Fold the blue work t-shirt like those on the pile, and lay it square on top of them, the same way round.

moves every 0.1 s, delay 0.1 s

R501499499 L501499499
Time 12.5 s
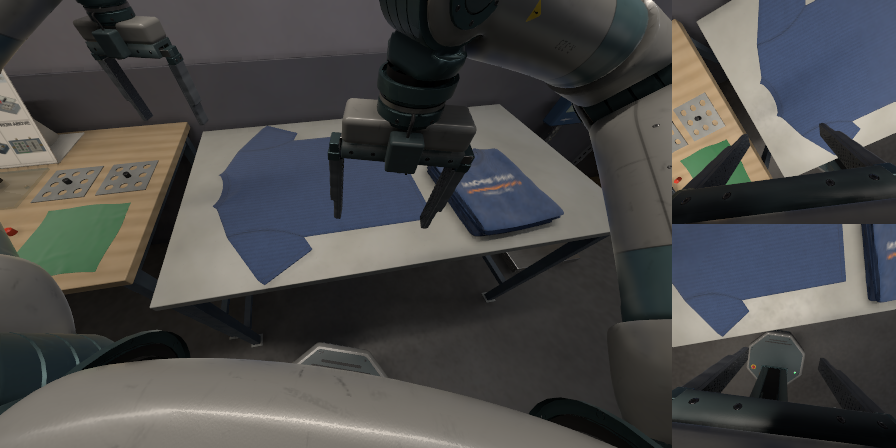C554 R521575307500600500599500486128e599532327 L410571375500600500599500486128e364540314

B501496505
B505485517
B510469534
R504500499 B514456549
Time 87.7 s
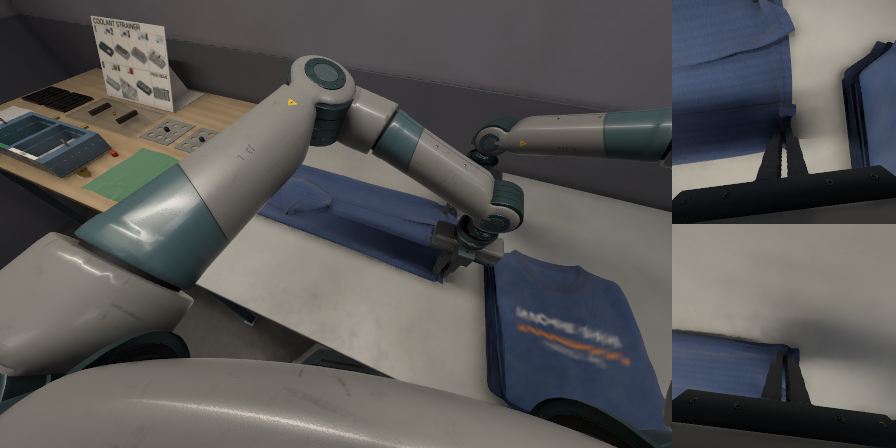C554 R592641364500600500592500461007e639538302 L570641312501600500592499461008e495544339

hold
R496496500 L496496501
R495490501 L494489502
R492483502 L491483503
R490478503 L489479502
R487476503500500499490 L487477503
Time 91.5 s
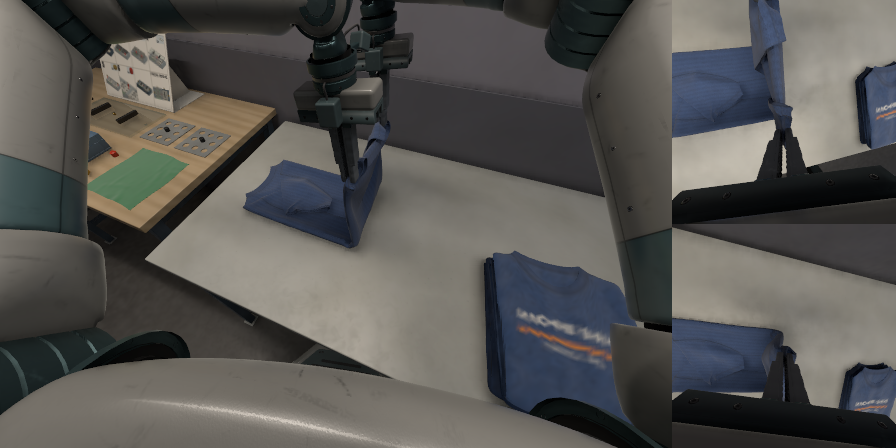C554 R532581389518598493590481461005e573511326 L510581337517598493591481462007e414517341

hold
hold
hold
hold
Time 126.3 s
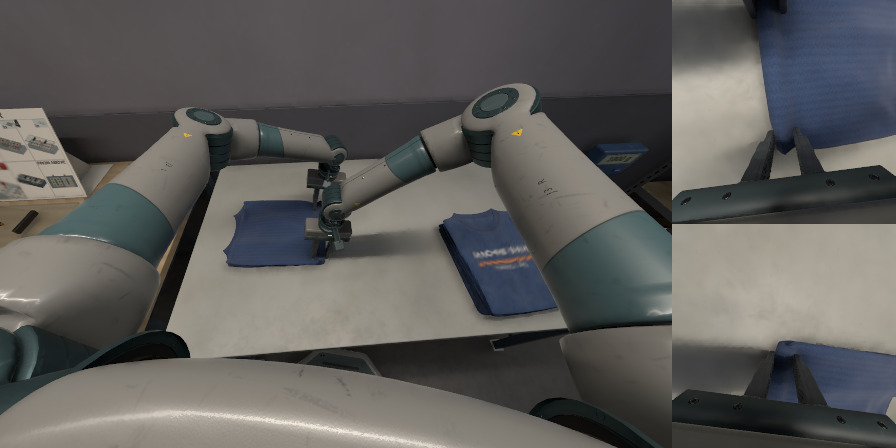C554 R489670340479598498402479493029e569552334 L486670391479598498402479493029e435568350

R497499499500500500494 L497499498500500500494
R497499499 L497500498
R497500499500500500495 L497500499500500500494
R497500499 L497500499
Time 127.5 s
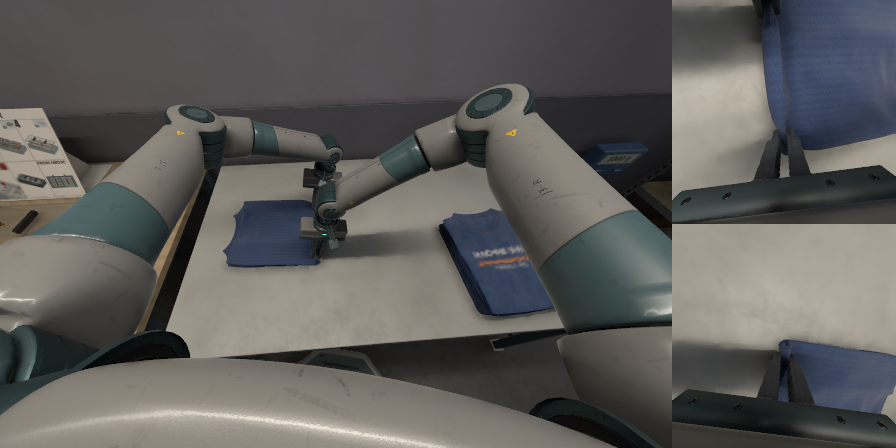C554 R486669340479598498402479493013e567552335 L483669391480598498402479493012e433566350

R500501499500500500494 L499500499500500500495
R499502499
hold
hold
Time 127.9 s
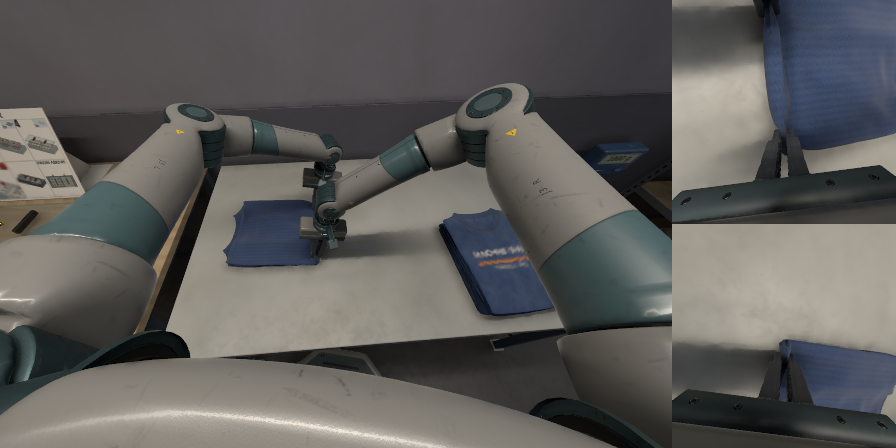C554 R485669340479598498402479493010e567552335 L483669391480598498402480493010e433566350

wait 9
R500499498 L499498499
R499495499 L498494498
R499491499500500499500e497492500 L498490499500500500495e499499501
R499486498 L498486499e496493500
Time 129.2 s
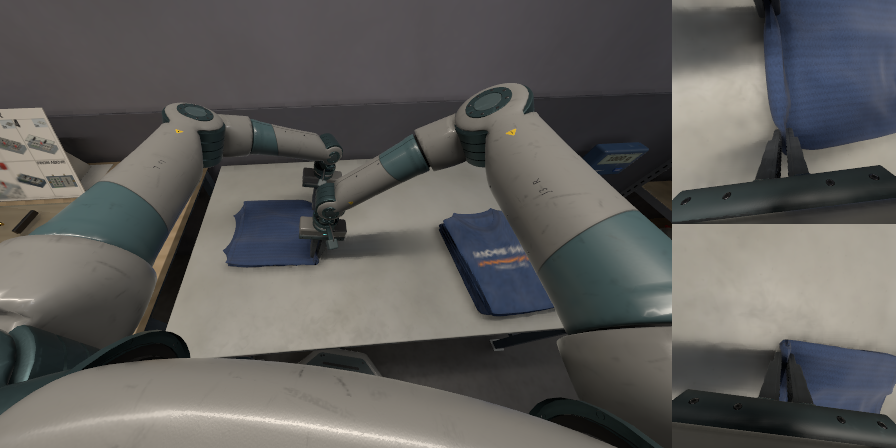C554 R485669340479598498402479493010e566551334 L483668390480598498402480493009e432565350

R499482498 L498482499500500499500
R499479498500500499500 L499479499
R499477498 L499477499500500499500
R498475497500500499500 L499474499500500499500
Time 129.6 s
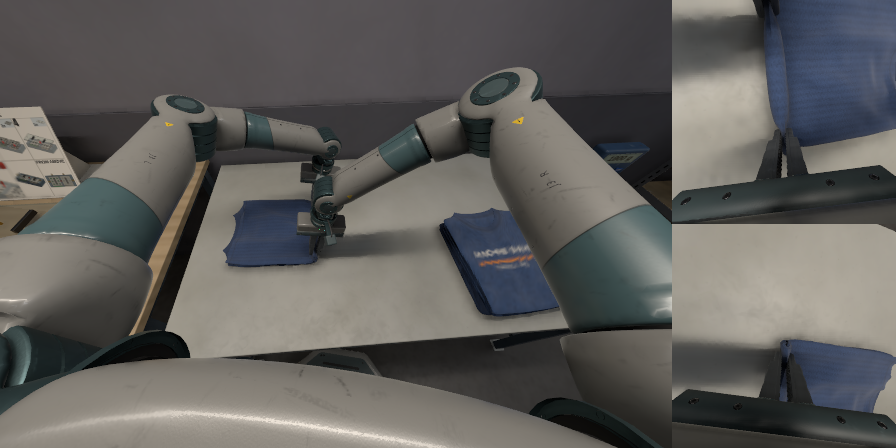C555 R485662339481598498402480493010e566545334 L482662390481598498402481493008e429560350

R498472498500500498500 L498472498500500499500
R498470499 L498470498500500498500
R498469498500500498500 L498468498e491482499
R498467498 L497467499e492481499
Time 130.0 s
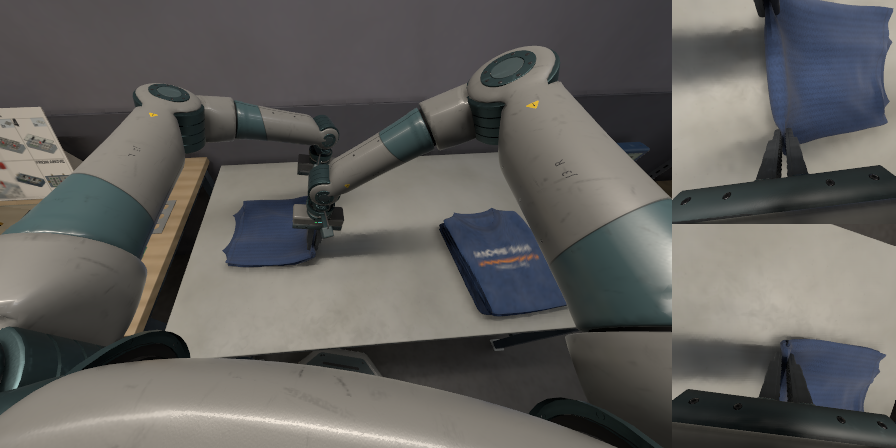C555 R484653339482598498402482493010e566538333 L482653390483598498402482493008e425555349

R498466498500500498500e502487498 L497464499500500499500e492480499
R499463499500500498500e500476496 L498463498500500498500e491481498
R499462499500500497500 L499461498500500497500e489480497
R498460498500500497500 L498459498500500497500
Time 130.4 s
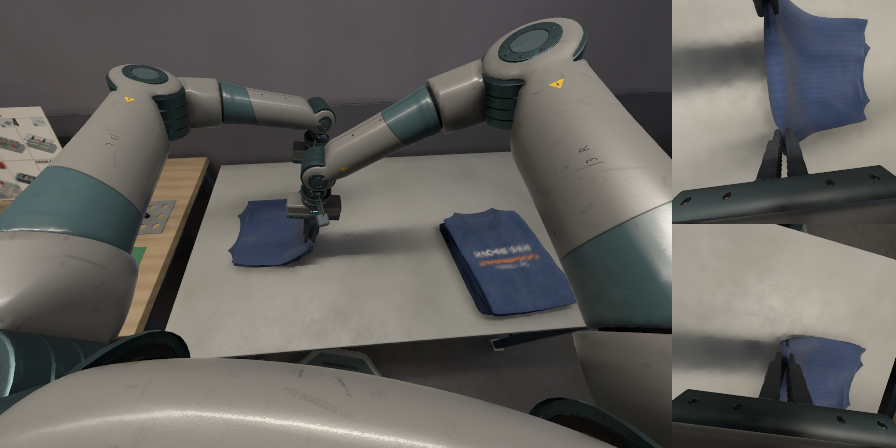C555 R483641339484599498401484493010e565529332 L481641390485599499401485493008e421547348

R498458497500500497500 L498457499500500497500
R498456498500499496500 L499457500500500497500
R499455499500500496500 L500457499500500497500
R499456499500500496500 L500456499500500496500e491479495
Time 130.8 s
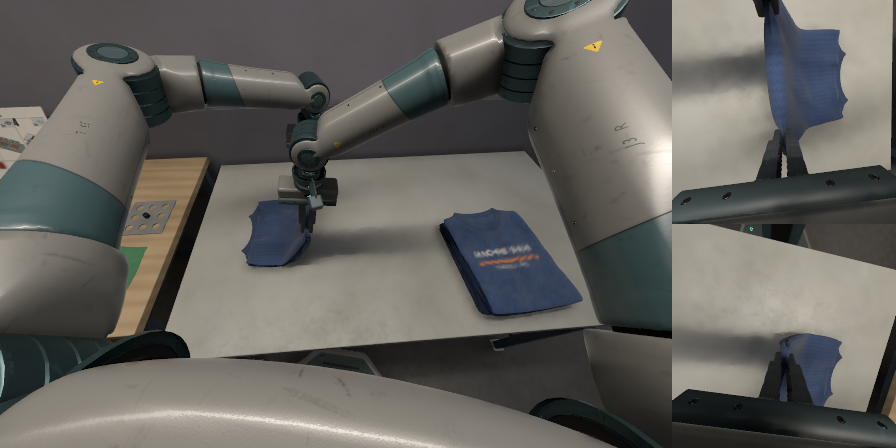C554 R482627339488599499401488493010e565519329 L480627390488599499401488493008e417540347

R499456498500500496500 L500455498500500496500
R499456498500500496500 L498455498500500496500
R499456499500500496500 L498457498500500496500
R499458499500500496500 L499459499500500496500
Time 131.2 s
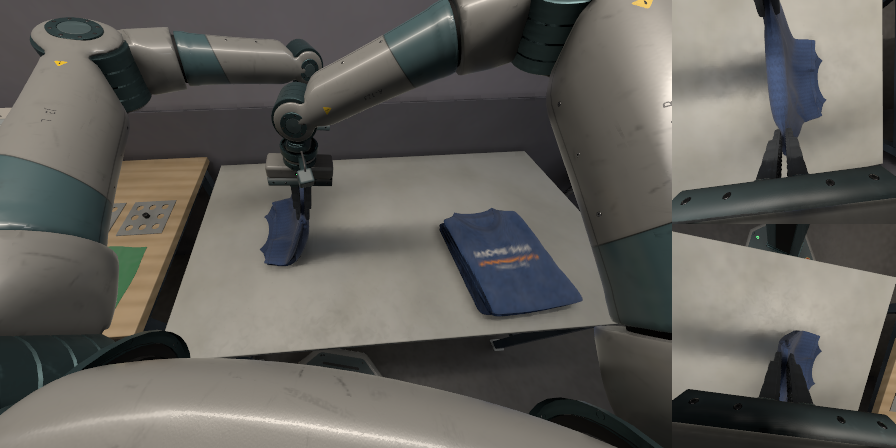C554 R481612339493600499401493493010e563510326 L479612390493600499400493493008e412532344

R501459500500500496500 L500460499501500496500e495483495
R502460500500500496500 L502460499501500496500e497483495
R504462501500500496500 L503461500501500497500e499483496
R505464501501500496500 L504462501500500497500e502486498
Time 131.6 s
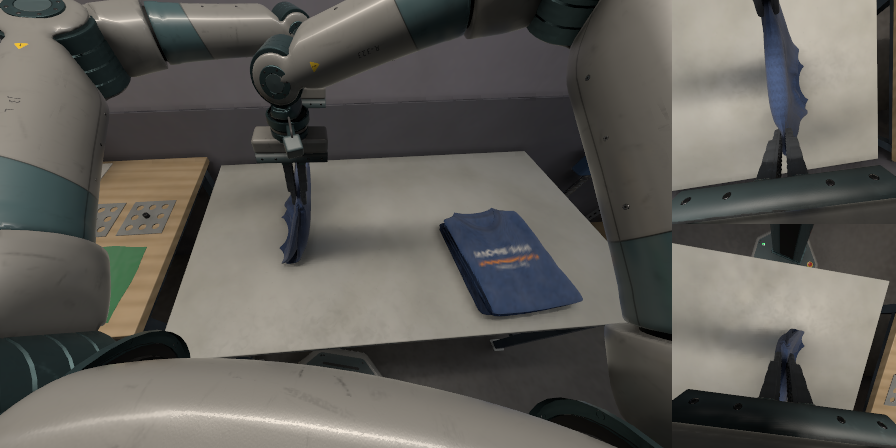C555 R482598339498600499400498493010e562503323 L479598390498600500400498493008e410526342

R505466501501500496500 L505465502500500497500e503487498
R505468500501500496500 L506467502500500497500
R505469500500500497500 L505470500500500497500
R505471499500500497500 L505470500500500497500
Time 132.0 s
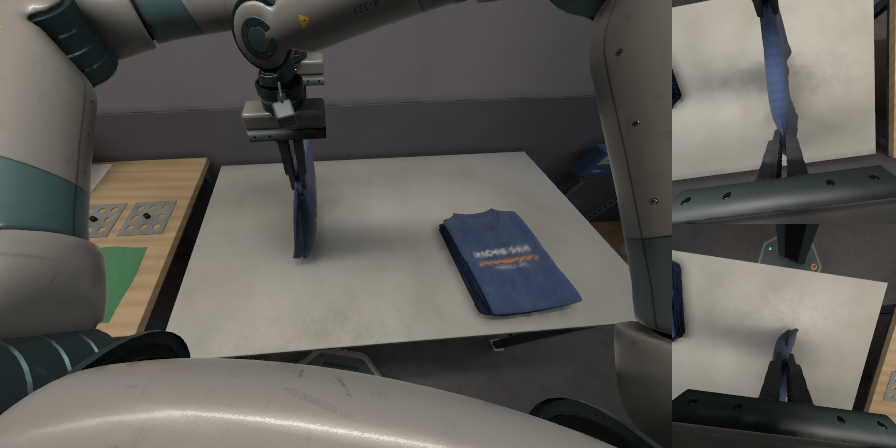C554 R483587340502600500400502493010e561497320 L480587391502600500400502493008e410522341

R504474500500500497500 L504473499500500497500
R503476500500500497500 L503475499501500497500
R503479499 L503478499
R503482499500500498500 L503480500501500498500
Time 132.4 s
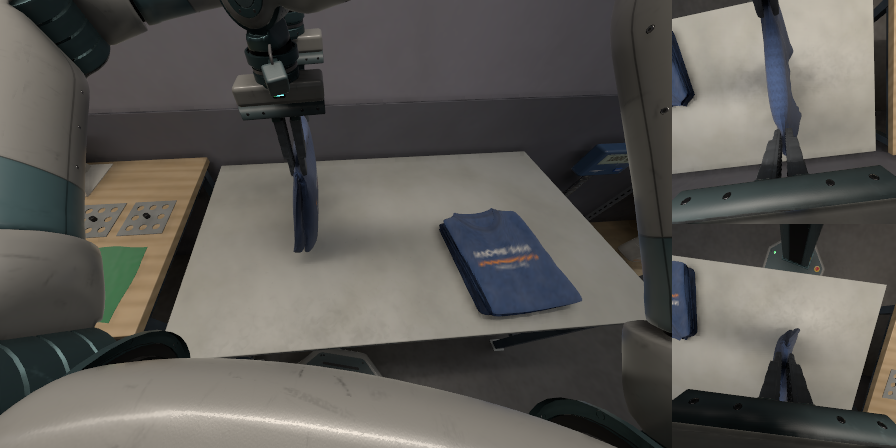C554 R484578341505600500400505493010e561493318 L481578391505600500400505493008e410519340

R504485499 L503484500
R503488499 L503488500500500499500
R502492499501500499500 L502493499
hold
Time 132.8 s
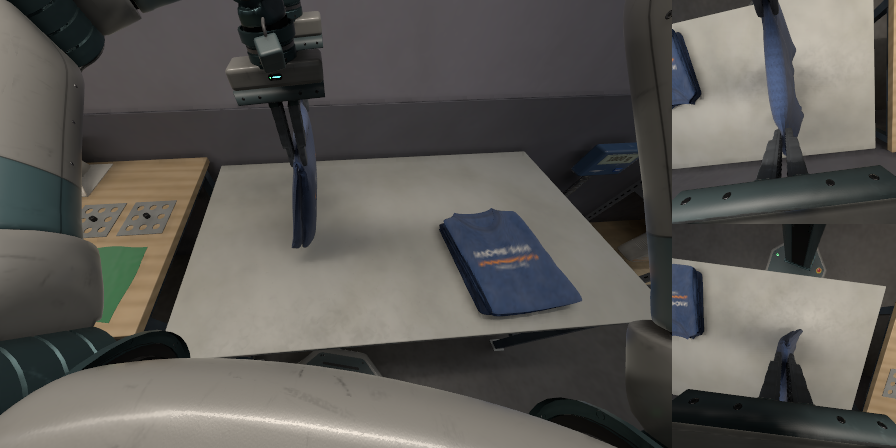C554 R485573341507600500400507493010e561492316 L482573392507600500400507493008e411518340

hold
hold
hold
hold
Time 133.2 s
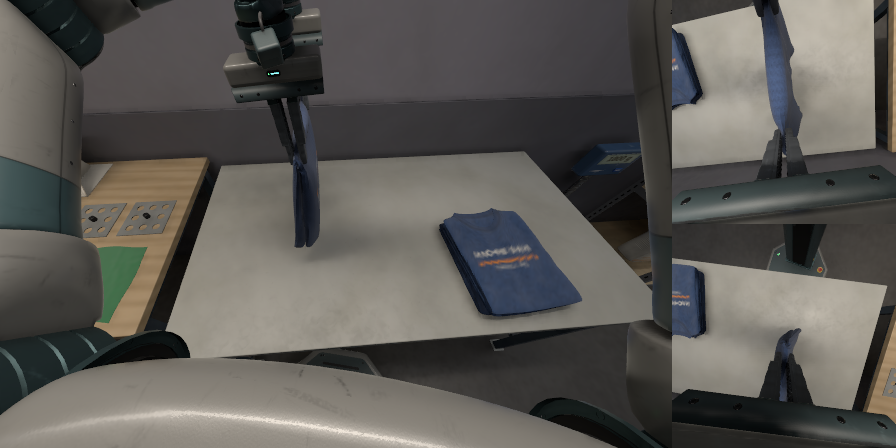C554 R485573341507600501401507493010e560491316 L482573392507600500400507493008e411518340

hold
L502498498e503498500
R502498499
L502497498
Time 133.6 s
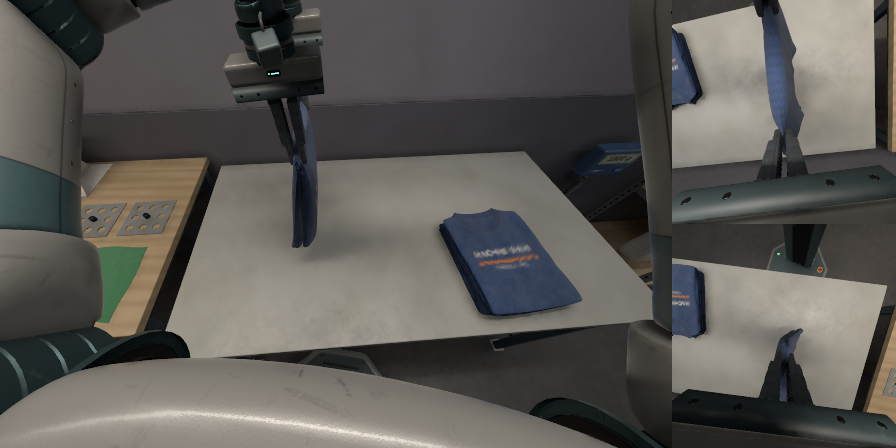C554 R485573341507600500401507493010e560491316 L482573392507600500400507493008e411517340

hold
R501499498
hold
hold
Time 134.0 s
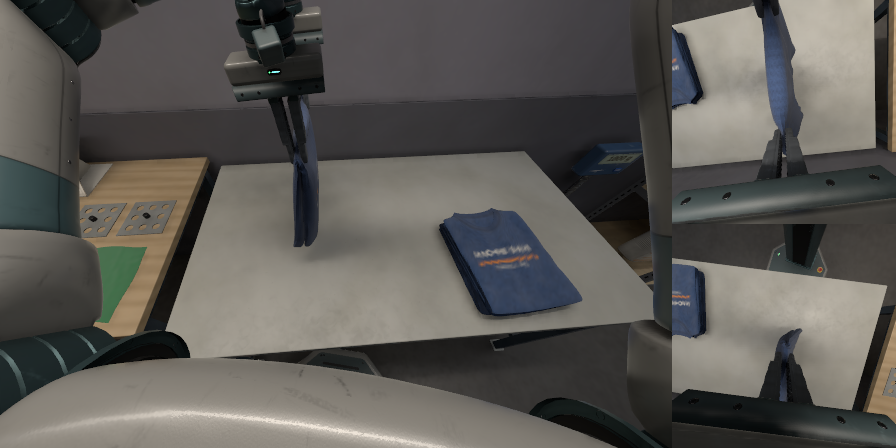C554 R485573341507600500401507493010e560491316 L482572392507600500400507493008e411516340

hold
hold
hold
hold
hold
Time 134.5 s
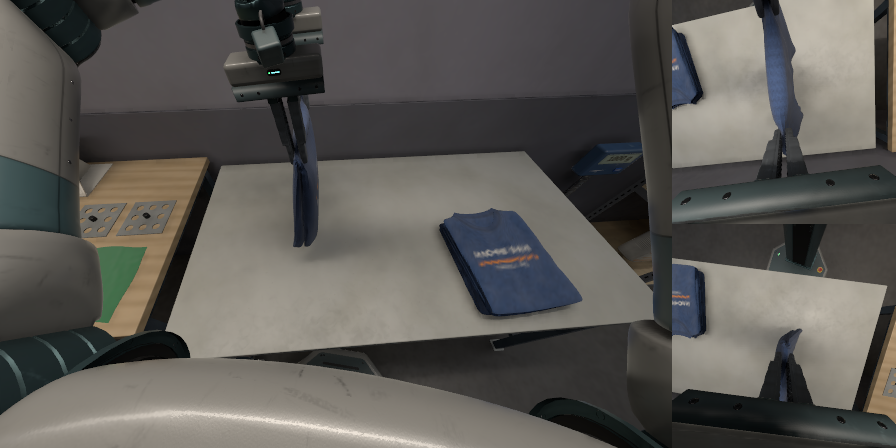C554 R485573341507600501401507493010e560491316 L482572392507600500400507493008e411516340

hold
R503499499500499500500 L501499500500499499500
R505498501500498499500 L501499501500497499500
R509498503500496499500 L501499502500496498500
R511498505500495498500 L501498504500495498500
R513499506500493498500 L501498505501494498500
